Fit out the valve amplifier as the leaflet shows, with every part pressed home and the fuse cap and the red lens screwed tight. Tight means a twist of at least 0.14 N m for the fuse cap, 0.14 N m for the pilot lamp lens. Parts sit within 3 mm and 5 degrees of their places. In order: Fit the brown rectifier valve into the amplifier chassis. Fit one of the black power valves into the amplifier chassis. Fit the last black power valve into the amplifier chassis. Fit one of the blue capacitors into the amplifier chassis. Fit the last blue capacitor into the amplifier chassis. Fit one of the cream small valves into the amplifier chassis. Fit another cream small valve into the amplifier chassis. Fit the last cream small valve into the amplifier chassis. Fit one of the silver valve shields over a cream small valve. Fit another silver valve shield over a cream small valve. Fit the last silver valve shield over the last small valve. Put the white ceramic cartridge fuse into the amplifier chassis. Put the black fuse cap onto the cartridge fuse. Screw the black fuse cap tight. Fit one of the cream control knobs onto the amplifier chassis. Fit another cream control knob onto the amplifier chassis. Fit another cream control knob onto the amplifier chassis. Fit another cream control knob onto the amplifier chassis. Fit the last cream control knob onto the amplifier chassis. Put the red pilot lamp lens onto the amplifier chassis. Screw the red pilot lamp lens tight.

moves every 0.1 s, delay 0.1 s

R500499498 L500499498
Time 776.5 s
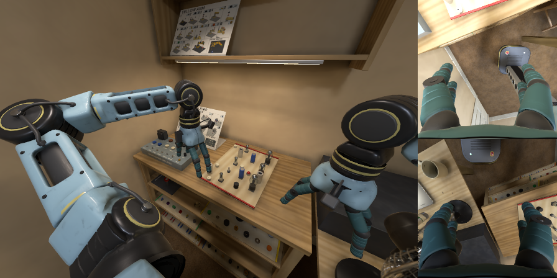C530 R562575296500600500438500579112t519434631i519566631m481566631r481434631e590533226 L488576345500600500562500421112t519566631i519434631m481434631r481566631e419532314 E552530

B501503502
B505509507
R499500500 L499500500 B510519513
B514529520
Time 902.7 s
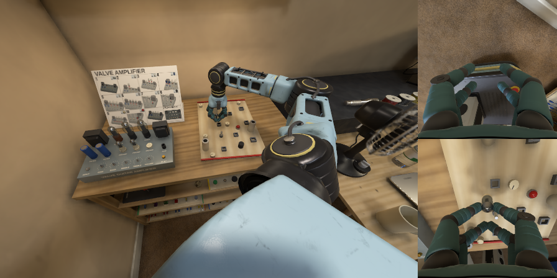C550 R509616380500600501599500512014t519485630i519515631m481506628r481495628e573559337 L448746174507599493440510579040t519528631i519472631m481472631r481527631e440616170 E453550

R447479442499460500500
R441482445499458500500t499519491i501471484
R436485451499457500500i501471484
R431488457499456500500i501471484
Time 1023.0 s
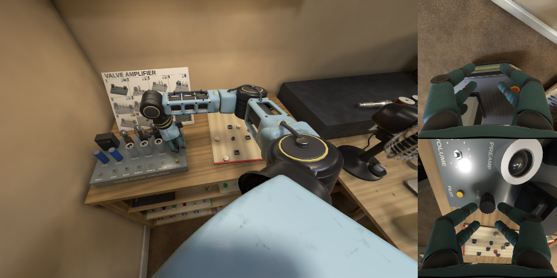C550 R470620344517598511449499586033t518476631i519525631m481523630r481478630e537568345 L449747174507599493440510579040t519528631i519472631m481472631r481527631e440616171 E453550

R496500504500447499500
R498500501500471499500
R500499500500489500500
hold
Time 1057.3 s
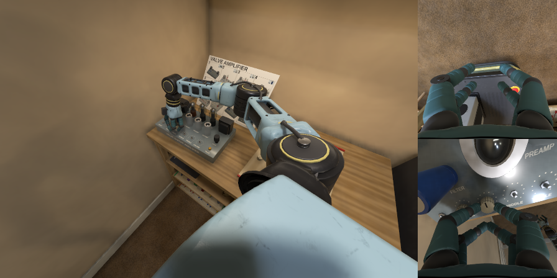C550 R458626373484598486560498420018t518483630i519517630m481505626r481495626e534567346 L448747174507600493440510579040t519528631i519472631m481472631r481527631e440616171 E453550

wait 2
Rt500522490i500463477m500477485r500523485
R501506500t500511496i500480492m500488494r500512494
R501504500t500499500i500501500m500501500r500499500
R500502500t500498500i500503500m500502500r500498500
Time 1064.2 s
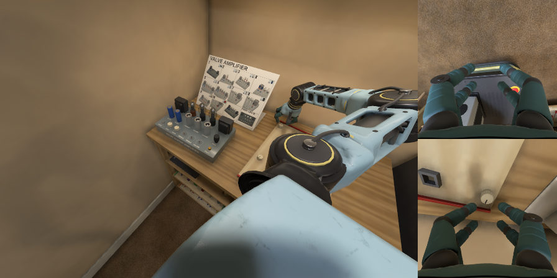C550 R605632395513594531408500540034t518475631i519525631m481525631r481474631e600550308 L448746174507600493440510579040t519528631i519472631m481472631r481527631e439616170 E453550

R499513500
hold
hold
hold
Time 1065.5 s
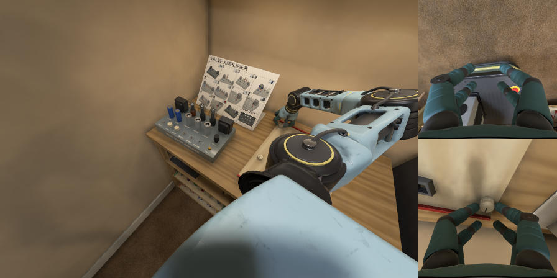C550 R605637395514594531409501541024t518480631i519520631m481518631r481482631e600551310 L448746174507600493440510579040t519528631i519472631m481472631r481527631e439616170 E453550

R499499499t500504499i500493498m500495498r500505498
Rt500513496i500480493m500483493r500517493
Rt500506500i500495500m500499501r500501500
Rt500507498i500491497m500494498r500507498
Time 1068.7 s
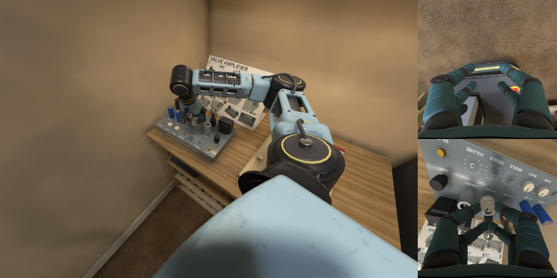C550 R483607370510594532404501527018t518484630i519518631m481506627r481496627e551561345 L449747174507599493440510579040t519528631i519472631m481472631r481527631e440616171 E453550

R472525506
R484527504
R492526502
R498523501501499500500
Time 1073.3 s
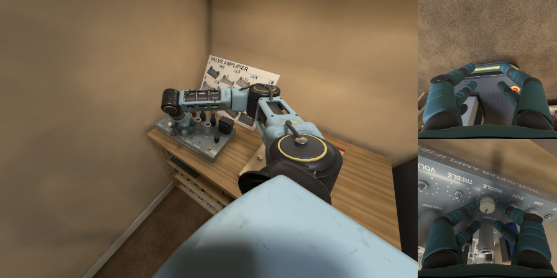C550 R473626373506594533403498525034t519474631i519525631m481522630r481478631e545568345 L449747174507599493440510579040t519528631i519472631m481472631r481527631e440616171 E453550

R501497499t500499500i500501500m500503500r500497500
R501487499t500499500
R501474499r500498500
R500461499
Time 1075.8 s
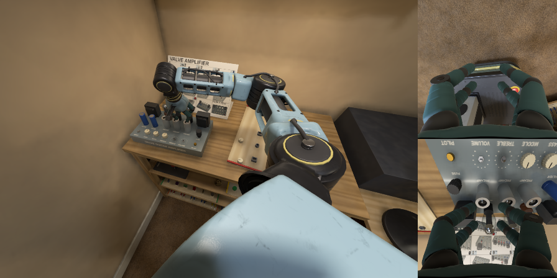C550 R473605373506594533403498525035t518475631i519526631m481525630r481475631e546561344 L448747174507600493440510579040t519528631i519472631m481472631r481527631e436616172 E453550

B519539424
B517537429
B515534436
B513529445
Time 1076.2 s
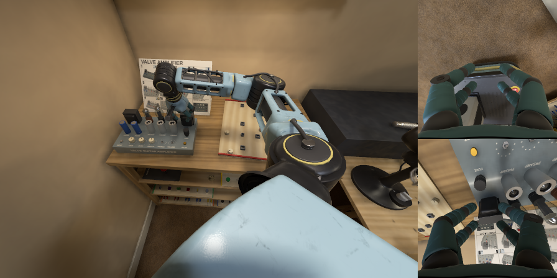C550 R473605373507594533403498525035t518475631i519526631m481525630r481475631e547561345 L449747174507599493440510579040t519528631i519472631m481472631r481527631e438616171 E453550

B511524455
B508518466
B505512478
B502505490
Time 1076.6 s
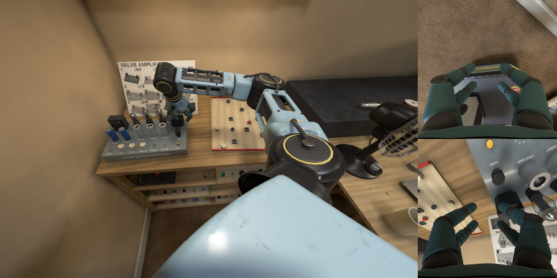C550 R473605373507594533403498525035t518475631i519526631m481525630r481475631e546561346 L449747174508599493440510579040t519528631i519472631m481472631r481527631e440616171 E453550

hold
hold
hold
hold
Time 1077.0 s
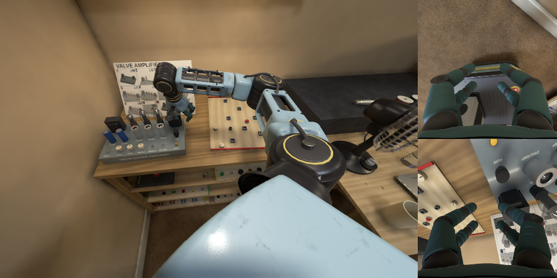C550 R473605372506594533403498525035t518475631i519526631m481525630r481475631e545561346 L448746174507600493440510579040t519528631i519472631m481472631r481527631e440616170 E453550

hold
hold
hold
R507500503498498500500
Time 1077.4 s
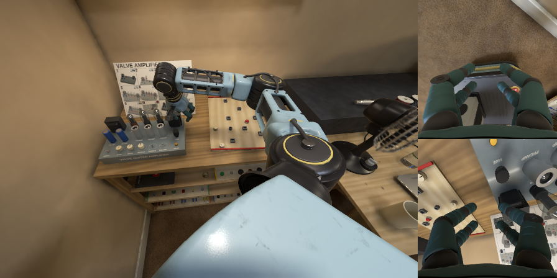C550 R473605373507594533403498525035t518475631i519526631m481525630r481475631e545561346 L449747174507599493440510579040t519528631i519472631m481472631r481527631e440616170 E453550

R515501507496496500500
R530503514492492499500
R544506522489489499500
R557512529485485499500
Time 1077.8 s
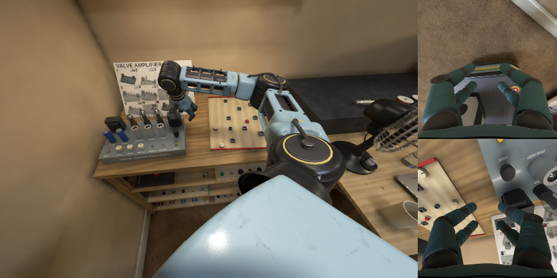C550 R479606375505596528402500519035t518475631i519526631m481525630r481475631e553560345 L449747174507599493440510579040t519528631i519472631m481472631r481527631e440616170 E453550

R565519533484483500500
R564525532484483500500
R558530528486485501500
R546535522489488501500
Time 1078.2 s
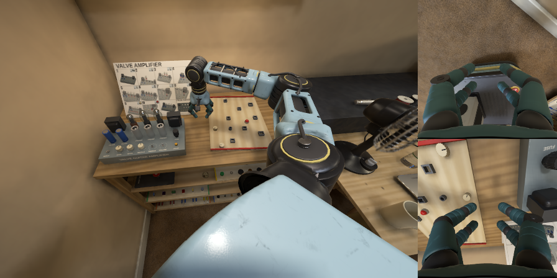C550 R498613385502599510400502501035t518475631i519526631m481525630r481475631e565559341 L448746174507600493440510579040t519528631i519472631m481472631r481527631e440616170 E453550

R535539516492491501500
R522539510495494501500
R513537505
R506531502499498500500
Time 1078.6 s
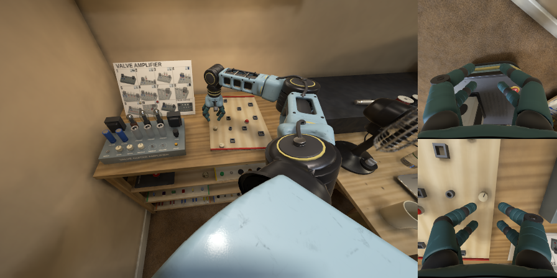C550 R509626391500600501400500490035t518475631i519526631m481525630r481475631e567561340 L448746174507599493440510579040t519528631i519472631m481472631r481527631e440616170 E453550

R502523499
R501513499
hold
R500501499
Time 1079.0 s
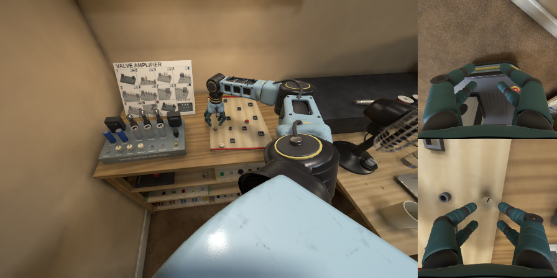C550 R510633391500600500401500489035t518475631i519526631m481525630r481475631e566563340 L448746174507599493440510579040t519528631i519472631m481472631r481527631e440616170 E453550

hold
hold
hold
R500505499
R501510500
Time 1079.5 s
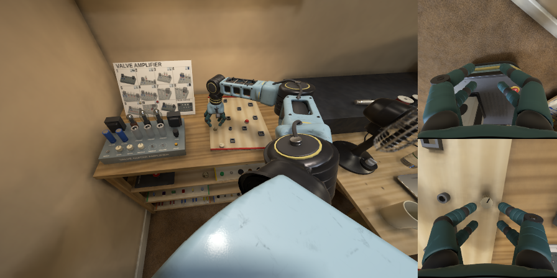C550 R510634391500600500401500489035t518475631i519526631m481525630r481475631e566563340 L449746174507599493440510579040t519528631i519472631m481472631r481527631e440616170 E453550

R501513500
R501513499
R500509499
hold
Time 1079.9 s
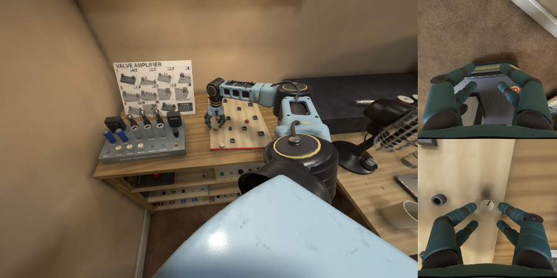C550 R510638391500600500401500489035t518475631i519526631m481525630r481475631e565565341 L448746174507599493440510579040t519528631i519472631m481472631r481527631e440616170 E453550

hold
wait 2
Rt500511500i500489500m500489500r500511500
hold
Rt500508500i500492500m500492500r500508500
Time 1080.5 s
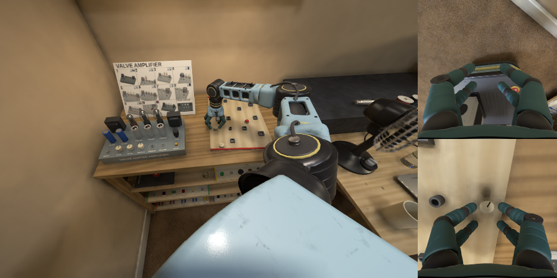C550 R510639392500600500401500489026t518479631i519522631m481522631r481478631e565565341 L448746174507599493440510579040t519528631i519472631m481472631r481527631e440616170 E453550

Rt500505498i500492497m500493498r500508497
Rt500512494i500480491m500484493r500517492
Rt500519490i500469484m500474486r500527485
Rr500522488
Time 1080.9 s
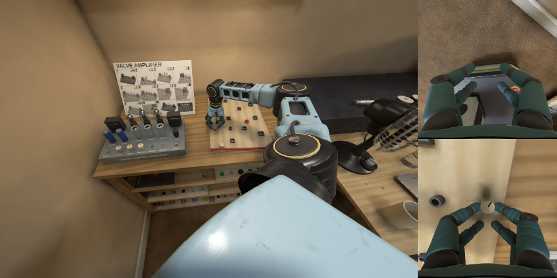C550 R510639392500600500401500489019t518483630i519518631m481509627r481492627e565565341 L448746174507599493440510579040t519528631i519472631m481472631r481527631e440616170 E453550

Rt500520491i500469484m500483490r500517491
hold
Ri500468484
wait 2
R499490496500502500500
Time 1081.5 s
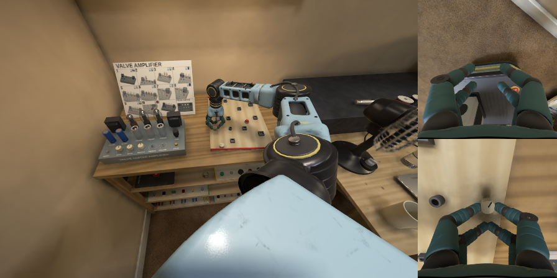C550 R510639392500600500401500489018t518484630i519518631m481506626r481495626e565565341 L448746174507599493440510579040t519528631i519472631m481472631r481527631e440616170 E453550

R497479491500506500500
R491470480500515500500
R485466467500526500500
R475467452500540500500
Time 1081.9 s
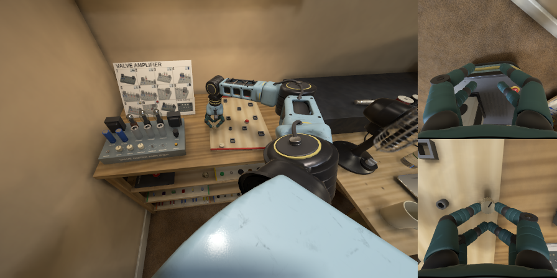C550 R508631387500600500400500503018t518484630i519518631m481506626r481496626e568562340 L448746174507599493440510579040t519528631i519472631m481472631r481527631e440616170 E453550

R466469441500552500500e505491499
R457472436499561500500e493495504
R451476436499566500500
R445481440499568501500
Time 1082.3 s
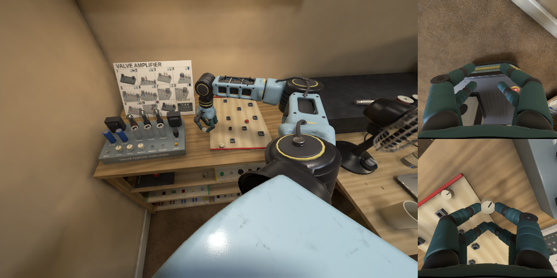C550 R495622368500600501421500562018t518484630i519518631m481506626r481496626e567560341 L448746174507600493440510579040t519528631i519472631m481472631r481527631e440616171 E453550

R440484446499569501500
R435487453499570501500
R431489460499569501500
R427492468499568501500e430510507
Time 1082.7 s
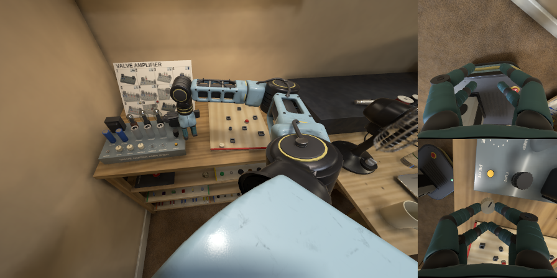C550 R475617352501600500489500599018t518484630i519518631m481506626r481496626e551564345 L448746174507599493440510579040t519528631i519472631m481472631r481527631e440616170 E453550

R426494475500566501500
R430497482500560501500
R436499488501552501500
R448502493501542501500
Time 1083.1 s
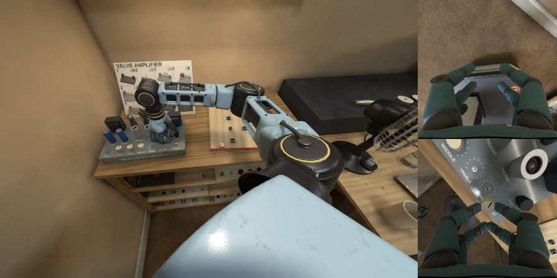C550 R451616345501600499556500583018t518484630i519518631m481506626r481496626e528567344 L449747174507599493440510579040t519528631i519472631m481472631r481527631e440616170 E453550

R460505497501532501500
R474510499501521501500t500519492i500468482
R485513500501512501500
R493516501501506501500
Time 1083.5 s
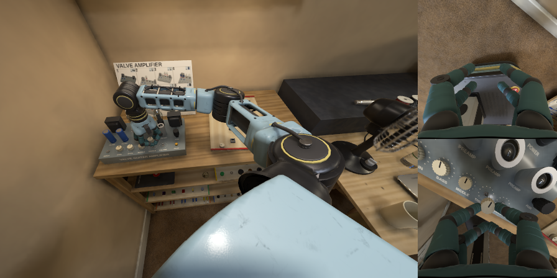C550 R440618344501600500578499563018t518484630i519518631m481506626r481496626e517569341 L449747174507599493440510579040t519528631i519472631m481472631r481527631e441616171 E453550

R498516501
R500511500
R501506500
hold
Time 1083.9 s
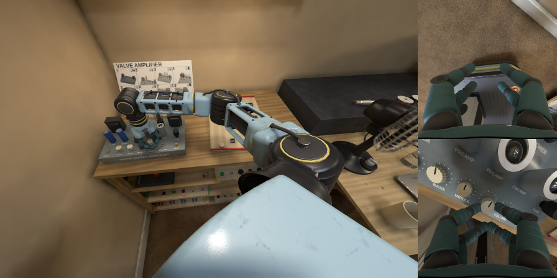C550 R439623344500600500579499561018t518484630i519518631m481506626r481496626e516570340 L449747174507599493440510579040t519528631i519472631m481472631r481527631e440616170 E453550

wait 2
Rt500522490i500464479m500479487r500520487
R501501499501499499500t500524489i500462476m500477485r500522485
R501503499502499498500i500461475m500476484r500523484
R501505499502499497500
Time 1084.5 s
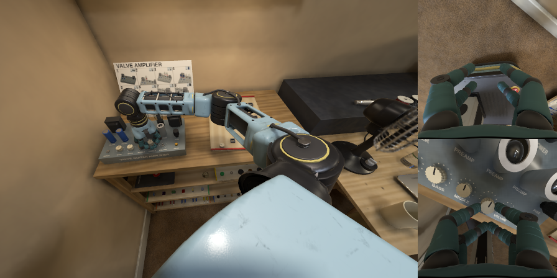C550 R439623344501600501579499562018t518484630i519518630m481506626r481496626e515570340 L449747174507599493440510579040t519528631i519472631m481472631r481527631e440616170 E453550

R501506499
R501507500
R501507500
R501507500
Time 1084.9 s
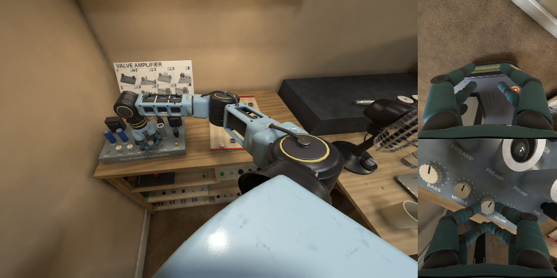C550 R440625345503600502578496562018t518484630i519518630m481506626r481496626e515571340 L449747174507599493440510579040t519528631i519472631m481472631r481527631e440616171 E453550

R501506499
R501506499
R501507499
R501508500
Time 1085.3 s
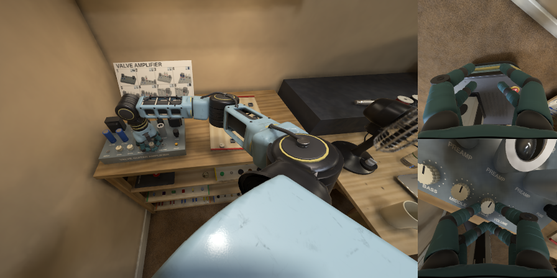C550 R439627345503600503578496562018t518484630i519518630m481506626r481496626e514572339 L449747174507600493440510579040t519528631i519472631m481472631r481527631e440616171 E453550

R501510500
R501511500
hold
Rt500525487i500462477
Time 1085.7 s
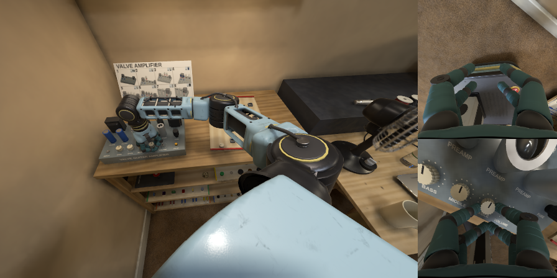C550 R439628345502600503578496562018t518484630i519518630m481506626r481496626e514572340 L448747174507600493440510579040t519528631i519472631m481472631r481527631e440616171 E453550

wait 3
R502506500t500517493i500471486m500483490r500517490
R502504500t500505498i500491497m500495497r500505497
R502502500t500498500i500501500m500501500r500499500
R502500500t500496500i500503500m500503500r500497500
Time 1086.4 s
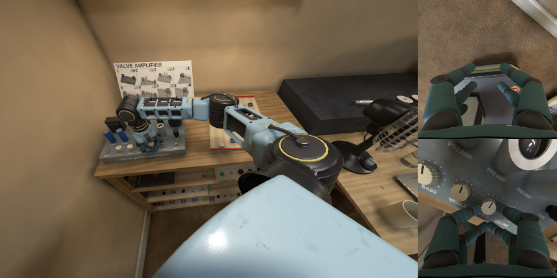C550 R439628345502600503578496562019t518484629i519520630m481507627r481495626e514572340 L449747174507600493440510579040t519528631i519472631m481472631r481527631e440616171 E453550

R502499500t500494501i500505500m500506501r500493501
Rt500493501i500505500m500511502r500487502
Rt500493502i500503501m500513504r500486504
Rt500497501i500501500m500511503r500488503
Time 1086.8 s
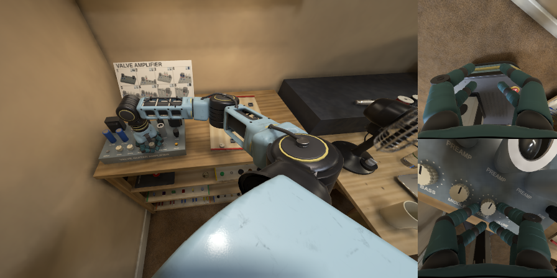C550 R440628344503600502578496562031t518478630i519525631m481514628r481487628e515572339 L449747174507599493440510579040t519528631i519472631m481472631r481527631e440616170 E453550

Rm500508502r500492502
Ri500499500r500495501
R501495500500499500500t500499500i500501500m500504501r500496501
R502487500500498500500
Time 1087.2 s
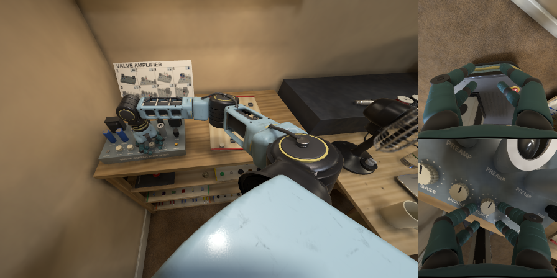C550 R440628344503600502578496562033t518475631i519525631m481523630r481477630e515572339 L449747174507599493440510579040t519528631i519472631m481472631r481527631e440616170 E453550

R509479501500494500500i500501500e508489506
R519475503500486500500
R533476506499475500500
R549478510498463500500
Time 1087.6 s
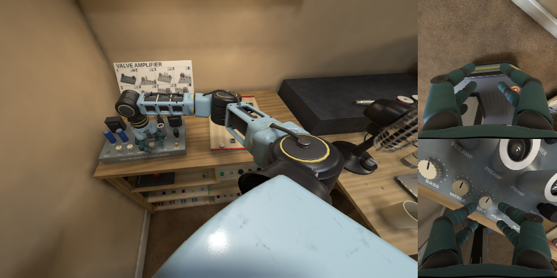C550 R443622345503600503572496569035t518474631i519526631m481525631r481475631e520569342 L449747174507599493440510579040t519528631i519472631m481472631r481527631e441616171 E453550

R562482512498452499500
R572487514498445499500
R577491515498440499500
R579496515498439499500
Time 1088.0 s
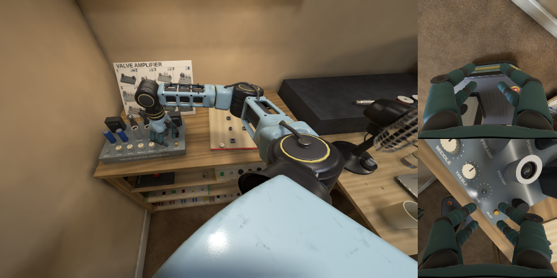C550 R462616349501600503526497596035t518474631i519526631m481525631r481475631e542566346 L449747174507599493440510579040t519528631i519472631m481472631r481527631e440616171 E453550

R580500516498438498500
R580503515498438498500
R579506515498439498500
R576510514498441499500
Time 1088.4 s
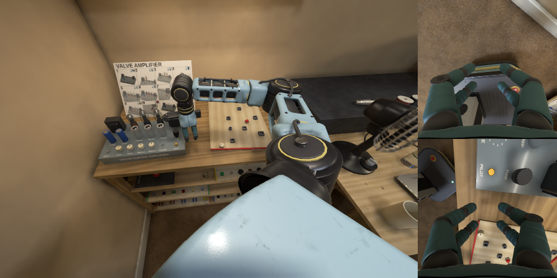C550 R488616355500600502458499591035t518474631i519526631m481525631r481475631e566560341 L449747174507600493440510579040t519528631i519472631m481472631r481527631e440616171 E453550

R569514513499446499500
R561516511499452499500
R550519509499461499500
R539520507499470499500
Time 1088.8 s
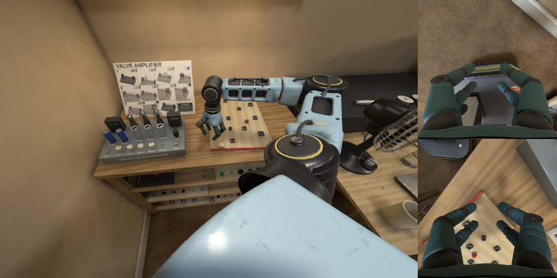C550 R510621359500600500414500550035t518474631i519526631m481525631r481475631e582553332 L448747174507600493440510579040t519528631i519472631m481472631r481527631e440616171 E453550

R527523505500479500500
R517524502500487500500
R509524501500493500500
R504521500
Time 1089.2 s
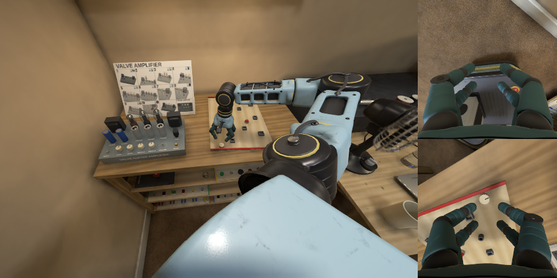C550 R519629361500600500404500528035t518474631i519526631m481525631r481475631e585552329 L448747174507600493440510579040t519528631i519472631m481472631r481527631e440616171 E453550

R501515499
hold
hold
hold
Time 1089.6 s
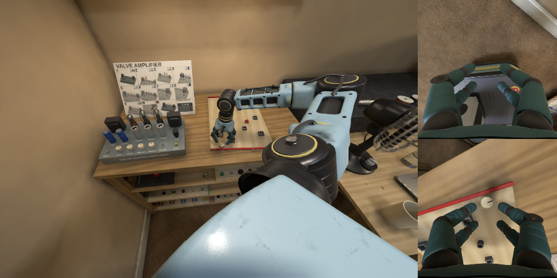C550 R519634361500600499404500527035t518474631i519526631m481525631r481475631e584553330 L448747174507599493440510579040t519528631i519472631m481472631r481527631e440616171 E453550

hold
R501505499
R501511500
R501514500
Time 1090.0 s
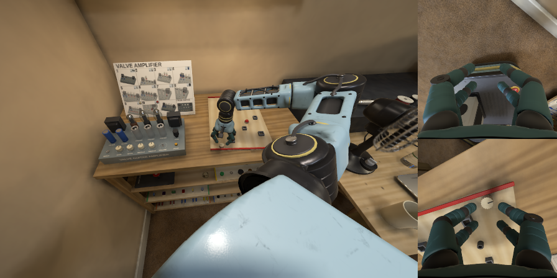C550 R520635361500600500404500527035t518474631i519526631m481525631r481475631e584553330 L448747174507600493440510579040t519528631i519472631m481472631r481527631e440616171 E453550

R500513499
R500509499501500500500
hold
hold
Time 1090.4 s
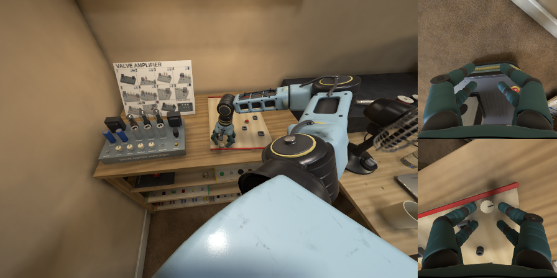C550 R520639361500600500404500527035t518474631i519526631m481525631r481475631e583554331 L448747174507599493440510579040t519528631i519472631m481472631r481527631e440616171 E453550

hold
hold
Rt500511500i500489500m500489500r500511500
hold
Rt500503500i500497500m500497500r500503500
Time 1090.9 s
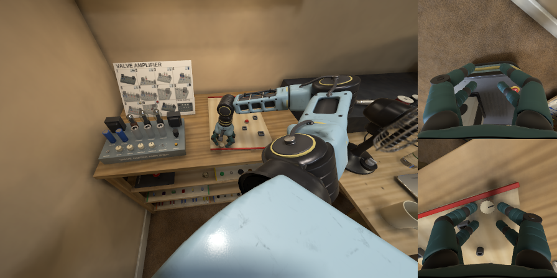C550 R520639361500600500404500527022t518481631i519520631m481519631r481481631e583554331 L448747174507599493440510579040t519528631i519472631m481472631r481527631e440616171 E453550

Rt500505498i500490496m500490496r500510496
Rt500513495i500478491m500480491r500520491
Rt500520491i500469484m500470484r500530484
Ri500471485m500477487r500523487
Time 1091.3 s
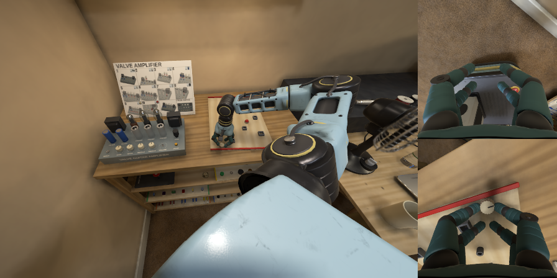C550 R520639361500600500404500527019t518482630i519517630m481506626r481494626e583554331 L448747174507599493440510579040t519528631i519472631m481472631r481527631e440616171 E453550

Rt500521491i500470485m500482490r500518490
hold
R500500499
hold
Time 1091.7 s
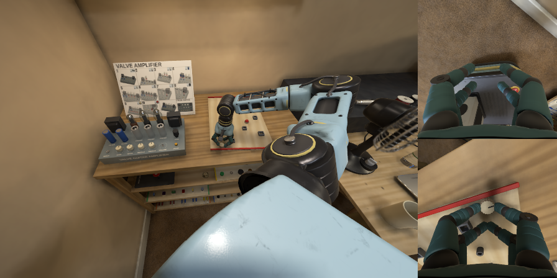C550 R520639361500600500404500527018t518483630i519518630m481505627r481495627e583554331 L448747174507599493440510579040t519528631i519472631m481472631r481527631e440616171 E453550

hold
R498489499500501500500
R495479498500503500500
R485469496500510500500
R473465494500517500500
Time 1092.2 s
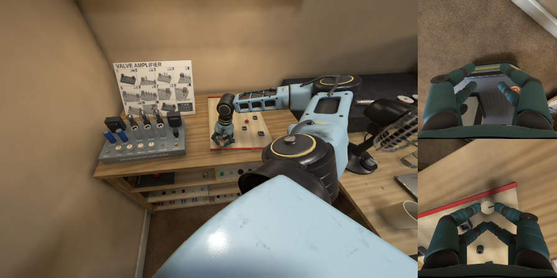C550 R519635361500600500404500529018t518483630i519518630m481505627r481495627e584553330 L448747174507599493440510579040t519528631i519472631m481472631r481527631e440616171 E453550

R457464491500527500500
R444466489500536500500
R434470488500543500500e455519528
R428474487500547500500t500519492i500468484m500482489e444517529
